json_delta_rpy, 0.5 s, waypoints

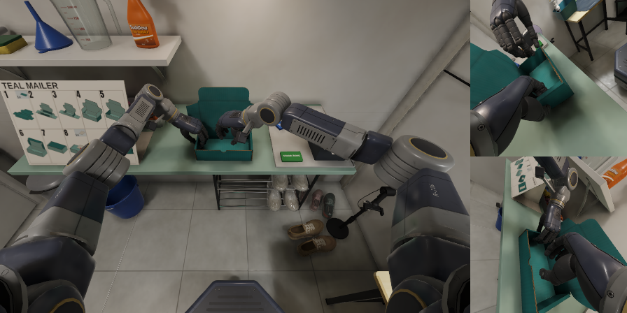R 590 26 108, 18 11 -98, 53 83 19, 30, tips 15 24 125, 21 69 125, 4 69 125, -12 69 122, -27 71 109. L 638 156 30, -1 -7 -100, 5 100 -7, 3, tips 6 -47 121, 21 -66 124, 5 -65 124, -12 -64 121, -27 -65 109. Base. Head 0 49. Camera 111 0 560, 66 0 -75, 0 -100 0

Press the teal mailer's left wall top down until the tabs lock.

{"right": {"position": {"x": -15.1, "y": 18.2, "z": -1.5}, "rotation": {"roll": 6.8, "pitch": -4.0, "yaw": -19.3}, "thumb": {"thumb_x": -0.6, "thumb_y": 0.9, "thumb_z": -0.4}, "index": {"index_x": 0.0, "index_y": 0.1, "index_z": 0.0}, "middle": {"middle_x": -0.1, "middle_y": 0.3, "middle_z": 0.2}, "ring": {"ring_x": 0.0, "ring_y": 0.1, "ring_z": 0.0}, "little": {"little_x": -0.3, "little_y": -0.7, "little_z": 0.8}}, "left": {"position": {"x": -1.1, "y": 1.4, "z": -7.2}, "rotation": {"roll": 0.4, "pitch": 0.5, "yaw": 0.1}, "grip": 0.00, "thumb": {"thumb_x": 3.4, "thumb_y": -24.1, "thumb_z": -12.8}, "index": {"index_x": -0.5, "index_y": 11.2, "index_z": -3.2}, "middle": {"middle_x": 0.1, "middle_y": 8.9, "middle_z": -2.7}, "ring": {"ring_x": 1.0, "ring_y": 9.0, "ring_z": -4.0}, "little": {"little_x": -1.0, "little_y": 1.0, "little_z": 0.0}}, "base": {"forward": 0.1, "left": 0.0, "turn_left": 0.0}}
